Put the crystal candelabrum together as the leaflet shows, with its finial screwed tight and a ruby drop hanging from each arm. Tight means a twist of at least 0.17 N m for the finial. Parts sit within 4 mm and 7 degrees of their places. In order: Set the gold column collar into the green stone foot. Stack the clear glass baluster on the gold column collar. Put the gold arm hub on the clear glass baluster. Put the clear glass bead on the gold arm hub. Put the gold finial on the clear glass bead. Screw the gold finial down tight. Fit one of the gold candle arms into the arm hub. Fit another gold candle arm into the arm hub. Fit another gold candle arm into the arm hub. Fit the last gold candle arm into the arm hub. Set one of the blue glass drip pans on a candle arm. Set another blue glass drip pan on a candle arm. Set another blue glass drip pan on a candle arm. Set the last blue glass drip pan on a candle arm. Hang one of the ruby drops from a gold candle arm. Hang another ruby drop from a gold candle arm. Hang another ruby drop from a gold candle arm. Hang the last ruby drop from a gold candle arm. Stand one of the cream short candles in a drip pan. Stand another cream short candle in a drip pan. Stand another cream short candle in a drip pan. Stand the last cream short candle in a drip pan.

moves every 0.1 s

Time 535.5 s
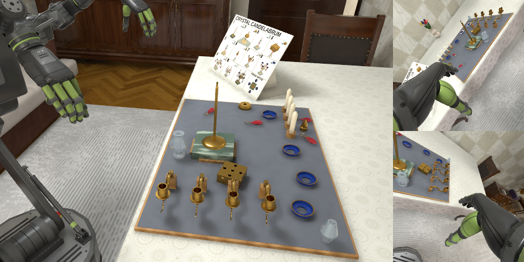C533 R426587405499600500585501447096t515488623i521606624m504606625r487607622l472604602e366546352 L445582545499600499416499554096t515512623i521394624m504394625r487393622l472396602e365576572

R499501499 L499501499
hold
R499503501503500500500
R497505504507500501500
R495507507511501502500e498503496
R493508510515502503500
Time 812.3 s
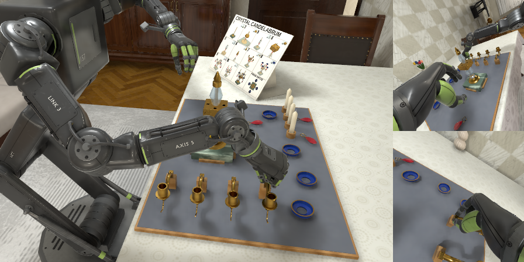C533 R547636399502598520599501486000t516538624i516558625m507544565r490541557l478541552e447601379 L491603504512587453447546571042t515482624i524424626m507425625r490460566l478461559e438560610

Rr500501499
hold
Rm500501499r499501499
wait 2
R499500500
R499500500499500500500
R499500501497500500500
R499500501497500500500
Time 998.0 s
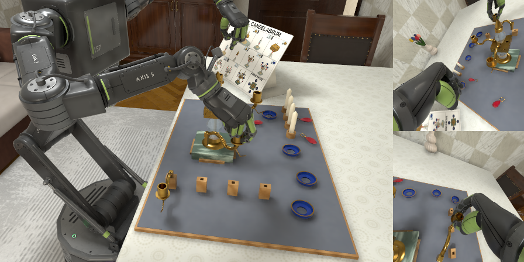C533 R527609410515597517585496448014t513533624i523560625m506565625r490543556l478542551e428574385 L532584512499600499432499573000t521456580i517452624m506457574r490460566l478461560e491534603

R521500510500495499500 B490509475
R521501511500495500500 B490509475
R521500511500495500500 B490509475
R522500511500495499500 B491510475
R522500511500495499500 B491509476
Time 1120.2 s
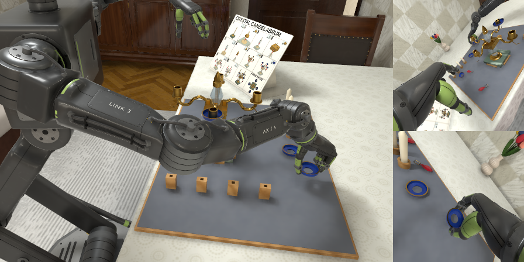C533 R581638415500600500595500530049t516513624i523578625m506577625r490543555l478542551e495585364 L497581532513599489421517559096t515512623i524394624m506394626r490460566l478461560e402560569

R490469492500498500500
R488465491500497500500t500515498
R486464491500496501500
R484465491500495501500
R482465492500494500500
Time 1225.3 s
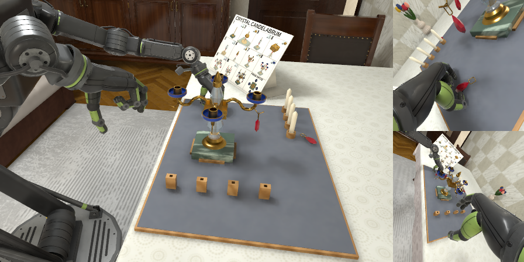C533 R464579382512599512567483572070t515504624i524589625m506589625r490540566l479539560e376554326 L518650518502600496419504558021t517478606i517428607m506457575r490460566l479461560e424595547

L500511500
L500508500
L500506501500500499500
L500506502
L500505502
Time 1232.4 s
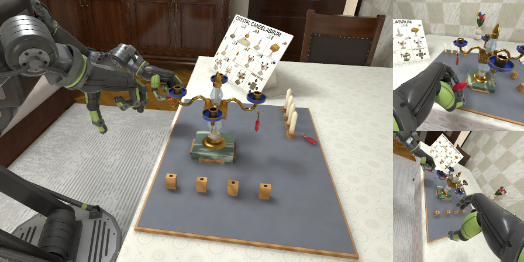C533 R464579382512599512567483572070t515504624i524589625m506589625r490540566l479539560e376555326 L480620480536573442409515461009t517471606i518439607m506456568r490458560l478460554e395620554

L486498475492490500500
L489500475494493500500e503512473
L492501477496495500500
L495501480497497500500
L498502486
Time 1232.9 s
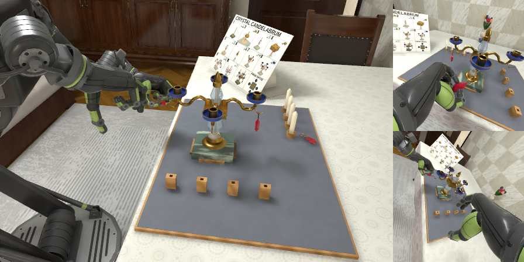C533 R463579382512599512567483572070t515504624i524589625m506589625r490540566l479539560e376555326 L476620468543568440414510450009t517471606i518439607m506456568r490458560l478460554e395627540

L499503491
hold
hold
L499501501
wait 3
L500500501
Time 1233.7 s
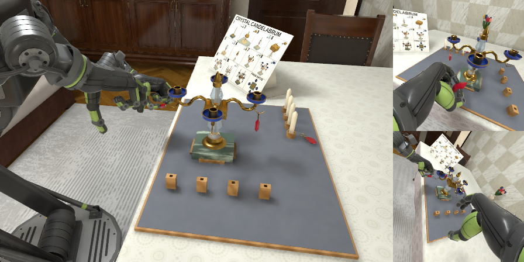C533 R463579382512599512567483572070t515504624i524589625m506589625r490540566l479539560e376555326 L476620466542568440414510451009t517471606i518439607m506456568r490458560l478460554e395628538

L501499501
L501499501
hold
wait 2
L500499501
L501498502
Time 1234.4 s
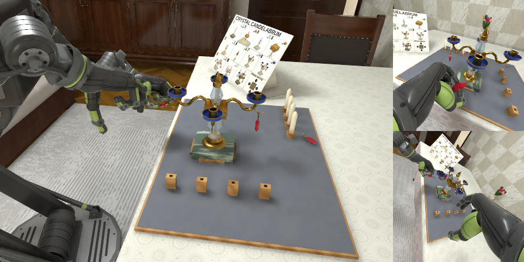C533 R463579382512599512567483572070t515504624i524589625m506589625r490540566l479539560e376555326 L477619466542568440414510451009t517471606i518439607m506456568r490458560l478460554e396627538

L501500502
L501502501
L502503500500499500500
L503503500
L503503500
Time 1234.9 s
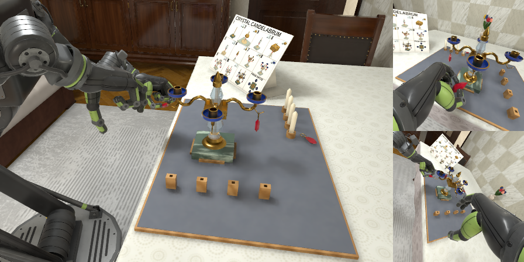C533 R463579382512599512567483572070t515504624i524589625m506589625r490540566l479539560e376555326 L478620466543568440414510450009t517471606i518439607m506456568r490458560l478460554e396627537

L502502501
L502502501
hold
hold
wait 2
L500502501
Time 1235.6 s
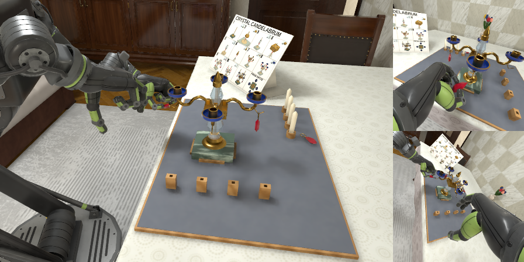C533 R463579382512599512567483572070t515504624i524589625m506589625r490540566l479539560e376555326 L479620466543568440414510450009t517471606i518439607m506456568r490458560l478460554e397627537

L501503501
L502504501
L503504501
L502504501e505497502
L501503501
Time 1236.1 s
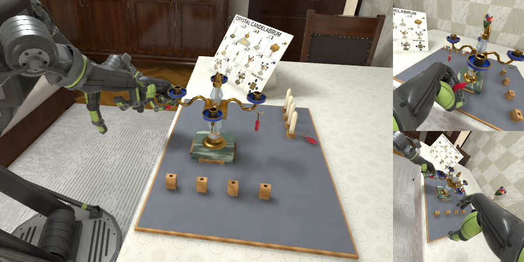C533 R463579382512599512567483572070t515504624i524589625m506589625r490540566l479539560e376555326 L480622466543568441414510450009t517471606i518439607m506456568r490458560l478460554e397627537

hold
hold
hold
L500502500497500498500
L500504500494500496500
L499505500491500495500
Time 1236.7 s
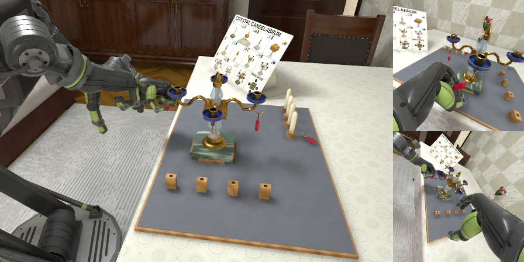C533 R464579382512599512567483572070t515504624i524589625m506589625r490540566l479539560e376555326 L481623466545564438414511449009t517471606i518439607m506456568r490458560l478460554e395628538

L500504500489500494500
L500505500488500493500
L501505499488500493500
L501505499489500494500
L500505499490500494500
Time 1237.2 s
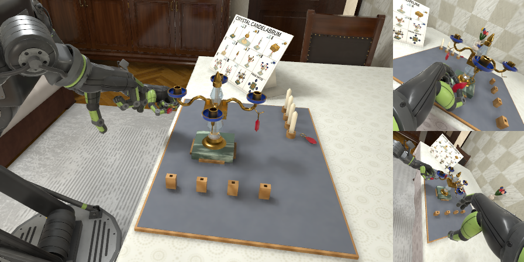C533 R463579382512599512567483572070t515504624i524589625m506589625r490540566l479539560e376555326 L482624464551545426415509448009t517471606i518439607m506456568r490458560l478460554e385632537

L500504500492500495500
L500503500495500497500
L500501500497500498500
L500501500
hold
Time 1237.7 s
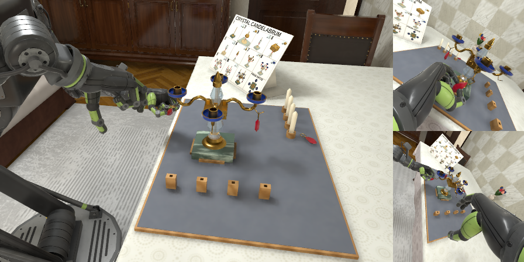C533 R463579382512599512567483572070t515504624i524589625m506589625r490540566l479539560e376555326 L482624464553535423416509447009t517471606i518439607m506456568r490458560l478460554e381634536

hold
Lt500499499i500501500r500500501
Lt500499500r500500501
Lt500501500i500499500r500500499
Lt500504500i500497499r500500499
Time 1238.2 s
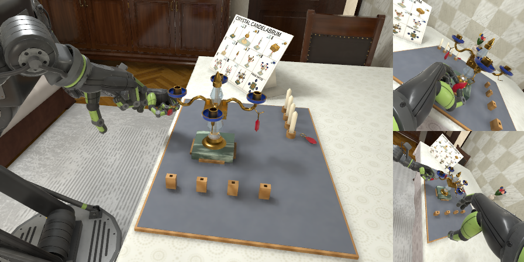C533 R463579382512599512567483572070t515504624i524589625m506589625r490540566l479539560e376555326 L482624464553535423416509447009t517472606i518439607m506456568r490458560l478460555e381634536

Lt499506501i499495500
Lt498511501i498487500m500501503r500500502l500500502
Lt499507500m500501505
Lm500500505r500500502
Lr500500502l500500502
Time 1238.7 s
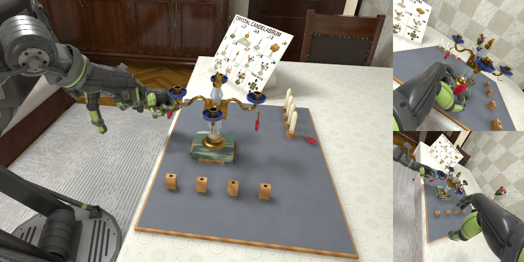C533 R463579382512599512567483572070t515504624i524589625m506589625r490540566l479539560e376555326 L482624464553535423416509447026t516482606i516425607m506456573r490458562l478460556e381634536

L498499504i500499500m500500502r500500502e504497507
L495497509r500500502
L491494516501500500500l501500501
L486491522502501500500r500501501
L483488526504503500500r500501501
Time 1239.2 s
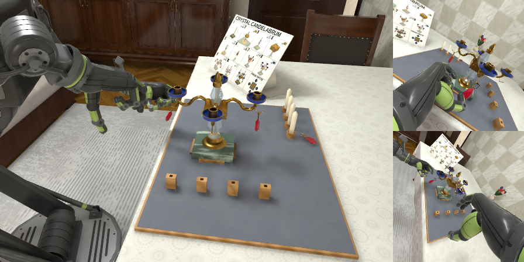C533 R463579382512599512567483572070t515504624i524589625m506589625r490540566l479539560e376555326 L477621471552537423415510448026t516482606i516425607m506457574r490459565l479460558e379632543

L482488528506504500500l500501501
L484487527509506500500r500501501e503475544
L487487524511508500500
L488488523512508500500
L487488522513509499500
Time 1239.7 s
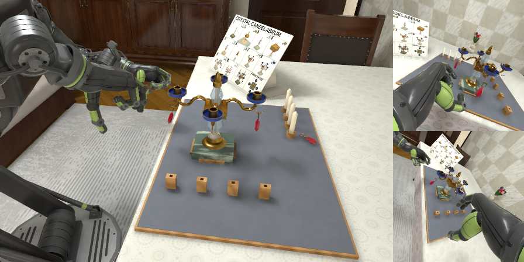C533 R463579382512599512567483572070t515504624i524589625m506589625r490540566l479539560e376555326 L469614485543552426410519462026t516482606i516425607m506457574r490460566l478461559e379620564

L487487522514509499500
L488487522514509500500e504454536
L488487523513509500500
L488487523513510500500
L488493523514510500500
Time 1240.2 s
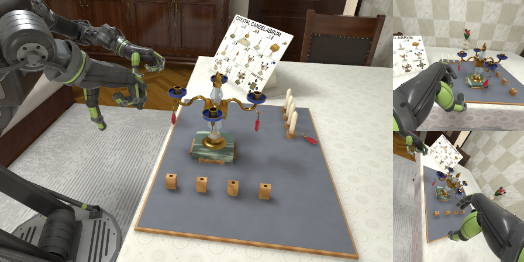C533 R463577382512599512567483572070t515504624i524589625m506589625r490540566l479539560e377555326 L462605497531570435405527484026t516482606i516425607m506457574r490460566l478461559e378597582

L488494523514509500500
L488493524513509499500
L488493525513509499500
L487493528513509500500
L486493530512509500500
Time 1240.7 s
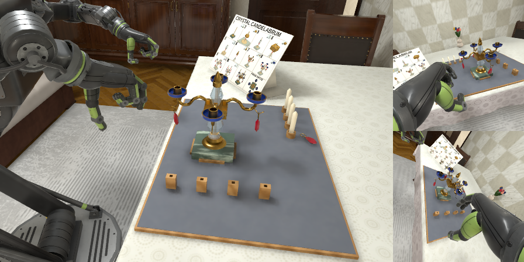C533 R463578382512599512567483572070t515504624i524589625m506589625r490540566l479539560e377555326 L456598512522584450405530507026t516482606i516425607m506457574r490460566l478461559e370576591

L486493533512508500500
L487493535512508500500
L487491536512508500500
L486490536512508500500
L486490535512508500500
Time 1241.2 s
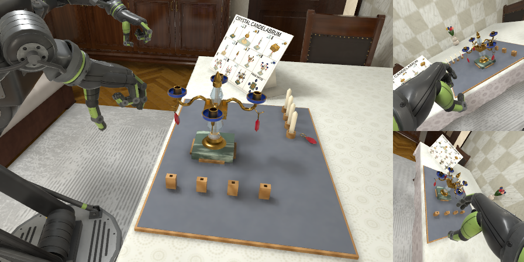C533 R463577382512599512567483572070t515504624i524589625m506589625r490540566l479539560e377555326 L448590531517593468407526527026t516482606i516425607m506457574r490460566l478461559e354561593

L487491534512509500500
L488491533512509500500
L488492533512508500500
L489493531511507500500
L491495527509506500500
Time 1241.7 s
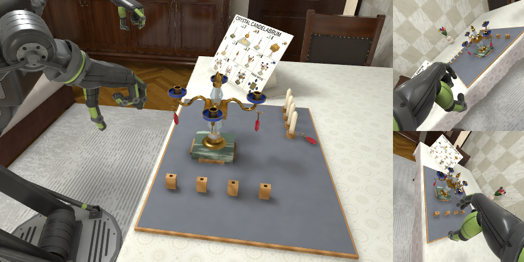C533 R463577382512599512567483572070t515504624i524589625m506589625r490540566l479539560e377555326 L442581549515598486413520545026t516482606i516425607m506457574r490460566l478461559e344554592

L493499519507505500500
L496502512504503500500
L498504506
L500506502501500501500
Le501505501
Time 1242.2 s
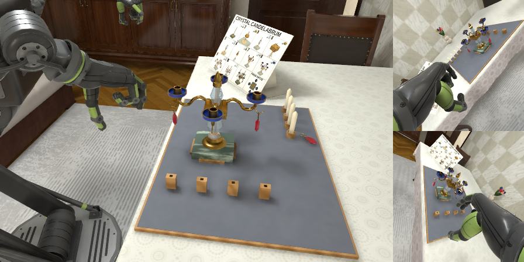C533 R463577382512599512567483572070t515504624i524589625m506589625r490540566l479539560e377555326 L440579554514599491414517549026t516482606i516425607m506457574r490460566l478461559e343553591

L500508500500500500500
L500508500
hold
hold
B506497505
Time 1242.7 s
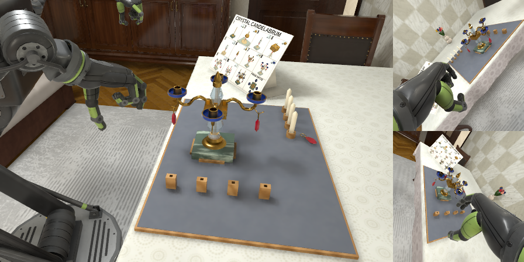C533 R463577382512599512567483572070t515504624i524589625m506589625r490540566l479539560e377555326 L440579554514599490414517549026t516482606i516425607m506457574r490460566l478461559e343553591

B515493513
B526488522
B536484530
L506501498 B545480538
B552477543
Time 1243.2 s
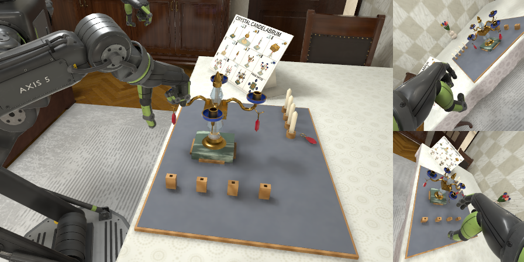C533 R490579389510599513559483579070t515504624i524589625m506589625r490540566l479539560e405555324 L449581557515599492410517539026t516482606i516425607m506457574r490460566l478461559e347553585

B557475547
B560475550
B560475551
B558476549
B554477545
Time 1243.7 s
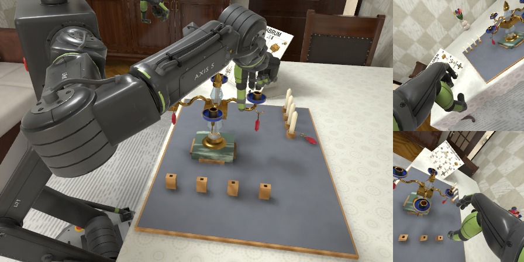C533 R535577407508599515544483588070t515504624i524589625m506589625r490540566l479539560e462555328 L463579565516599495404517522026t516482606i516425607m506457574r490460566l478461559e357553573

B548479540
B541482534
B532486527
B521490518
B510495509
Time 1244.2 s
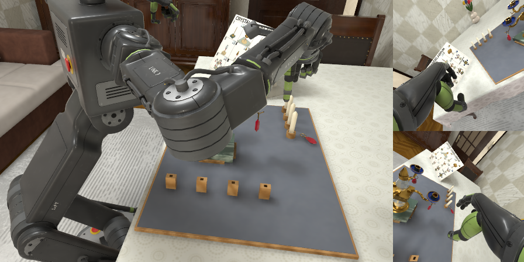C533 R558579421506599516534483592070t515504624i524589625m506589625r490540566l479539560e498554335 L471581571516599496402516512026t516482606i516425607m506457574r490460566l478461559e365553567

hold
hold
hold
hold
hold
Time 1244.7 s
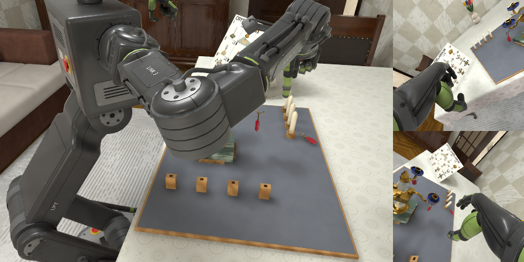C533 R557577421506599516534483592070t515504624i524589625m506589625r490540566l479539560e499555336 L470579571517599497402517512026t516482606i516425607m506457574r490460566l478461559e365553567

hold
hold
hold
R499501500 L499501500
Rt500499500i499502500m500498500
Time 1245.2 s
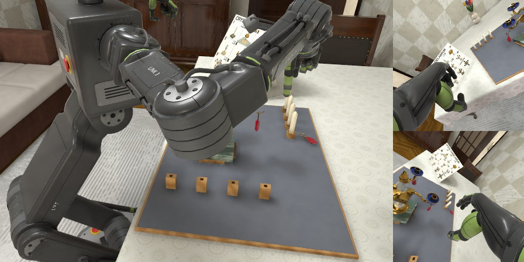C533 R557576421506599516534483592070t515504624i524589625m506589625r490540566l479539560e500555336 L470577571517599497402517512026t516482606i516425607m506457574r490460566l478461559e366553567

Rt500495500i497506500m499483494
Rt500489500i494512500m498466479
Rt500486499i493513498m500461458 L500508500
Rt501490499i495508498m501476461
Rt501495499m501491477
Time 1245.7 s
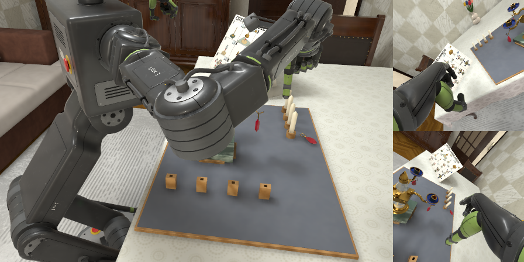C533 R557576421506599516534483592070t515489623i516603625m506545581r490540566l479539560e500555336 L470577570517599496402517512026t516482606i516425607m506457574r490460566l478461559e366553567

hold
Rm500499495
Rt500501500
R502509502500501500500
R505512504500502500500t500504501i500498501
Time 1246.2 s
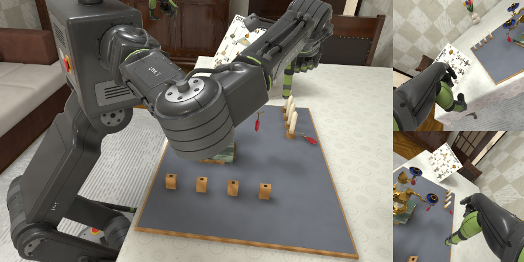C533 R558576421506599516535483592070t515489623i515604624m506544574r490540566l479539560e500555336 L470577570517599496402517512026t516482606i516425607m506457574r490460566l478461559e366553567

R510516509500505501500t500507502i500496501
R516521514499508502500t500504501i500499500
R520525518499510502500t500503501i500497501
R523529521499511502500t500506501i500493502m500500499r500500499l500500499
R526530523499512502500t500504500i500493501m501500500r499500500l499500500
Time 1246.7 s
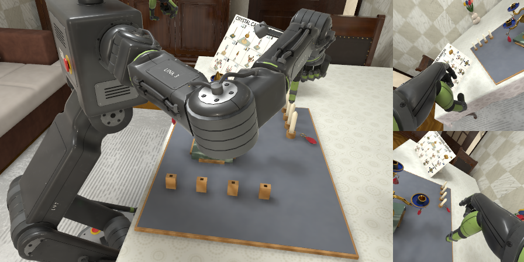C533 R568585430505599513550486585058t516498625i515597626m506544574r490540566l479539559e510558341 L470577571517599497402517512026t516482606i516425607m506457574r490460566l478461559e366553567

R527531524499513502500t500504499i500493499l499500500
R526531524499513502500t500506497i500493495l500500501
R525529523499513502500t500507495l501500500
R526529522499513502500t500507500i500495501m499500499r501500499l501500499
R526529521499512502500t499501499i499497496m499500500r501500500l501500500
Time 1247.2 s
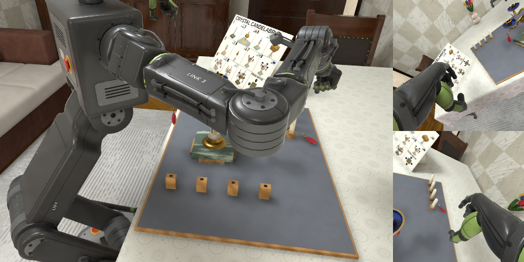C533 R582598442502599511570491571044t516507623i515587624m506544574r490540566l479539559e525567353 L470577571517599497402517512026t516482606i516425607m506457574r490460566l478461559e366553567

R525529522499512501500t501506493i501489484
R525530523499512501500t501509484
R523532522499511501500t500510486i501492491e518511528
R521533520499509501500t500509492i500498498
R518534519499507501500t499498502i500498500
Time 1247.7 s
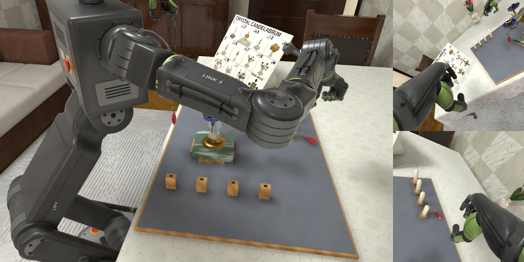C533 R595611454501600509582494557025t516520607i516574608m506544574r490540566l479539560e535574368 L470578571516599496402517512026t516482606i516425607m506457574r490460566l478461559e366553567

R515537518500505501500t500498500i500499500
R512540517500503500500t500500498
R510535516500502499500t500506497i500496499m500500498r500500498l500500498
R506537514t500501499i500499500m500500499r500500499l500500499
R503538511t500501500i500498500m501500500r499500500
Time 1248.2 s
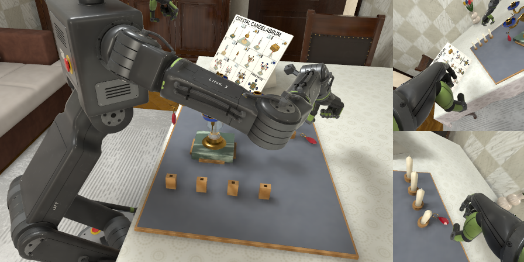C533 R601631463500600508585495553023t516520606i517571607m506544573r490540565l479539559e538583380 L470579571516599496402517512026t516482606i516425607m506457574r490460566l478461559e365553567

R501536508t500499500i500501500m500500501l500500501
R500533506t500501500i500499500m500500501r500500501
R500525503t501504499i501496499m500500498r500501498l500500499
R500516502t501501500i500501500m500500499r500500499l500500499
R500508500t500501500m500500501r500500501l500500501
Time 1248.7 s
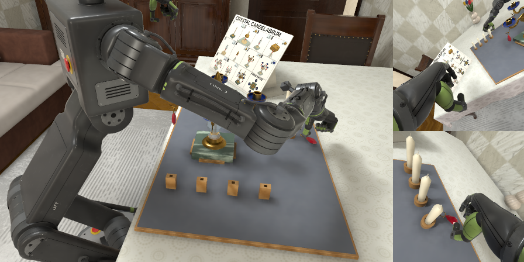C533 R601645465501600508585495553020t517522606i517570607m506544573r490540564l479539559e538589385 L470579571516599496402517512026t516482606i516425607m506457574r490460566l478461559e365553567

R499503500l500500501
hold
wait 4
R500498499
R500497499e502492498
R500496499
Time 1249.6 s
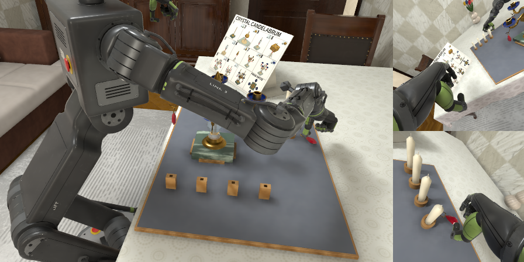C533 R601644466501600508585495553021t516522606i517572607m506544574r490540566l479539560e538589385 L470579571517599496402517512026t516482606i516425607m506457574r490460566l478461559e365553567

R499497499
hold
hold
hold
R500502499
R501504499
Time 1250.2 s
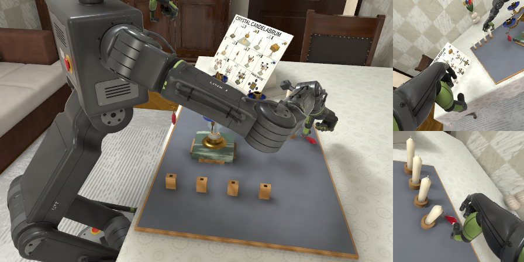C533 R601643465501600508585495553021t516522606i517572607m506544574r490540566l479539560e538588384 L470579571516599496402517512026t516482606i516425607m506457574r490460566l478461559e365553567

R501507499
R500510499
R499513499
R500514499
R501513499
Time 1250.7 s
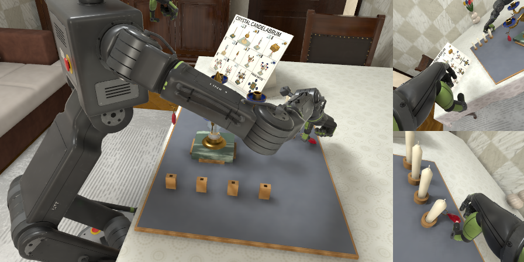C533 R601649465501600508585495553021t516522606i517572607m506544574r490540566l479539560e538590386 L470579571516599496402517512026t516482606i516425607m506457574r490460566l478461559e365553567

R500511499
R500510498
R500509499
R500507499
R500505499
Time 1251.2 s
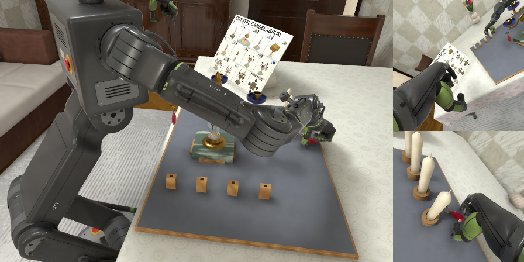C533 R602653465501600508585495553021t516522606i517572607m506544574r490540566l479539560e537592387 L470579571517599496402517512026t516482606i516425607m506457574r490460566l478461559e365553567

R501505499
R500505500
R500505499t500499501
hold
R500509499
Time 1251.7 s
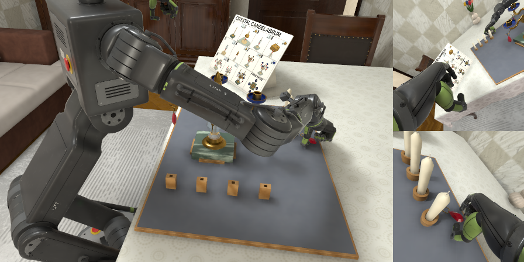C533 R602653465501600508585495553022t516521607i517572607m506544574r490540566l479539560e537592387 L470577571517599496402517512026t516482606i516425607m506457574r490460566l478461559e366553567

hold
R498505499
R499502500
R500501501
R499505500
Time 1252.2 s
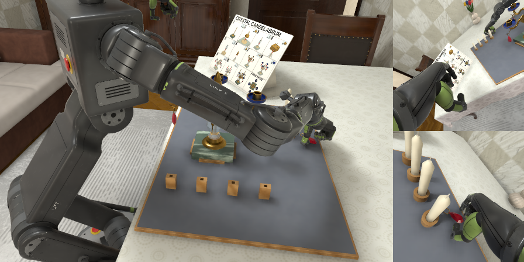C533 R602653466501600508585495553022t516522607i517572607m506544574r490540566l479539560e537592387 L470578571517599496402517512026t516482606i516425607m506457574r490460566l478461559e366553567

R499507500
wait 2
Rt501500500
hold
Rt501505500i500495500
hold
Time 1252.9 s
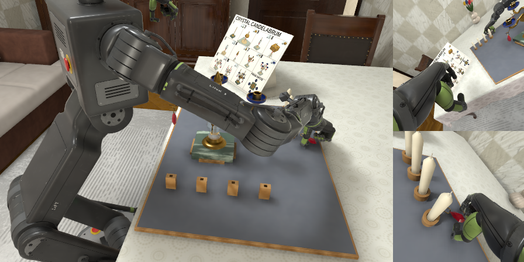C533 R601653466500600508585495553020t517523606i517571607m506544574r490540566l479539560e537592387 L470578571517599496402517512026t516482606i516425607m506457574r490460566l478461559e366553567

Ri501495500
Ri501495501
hold
Rt500502501i500495500
Rt500503501i500494500
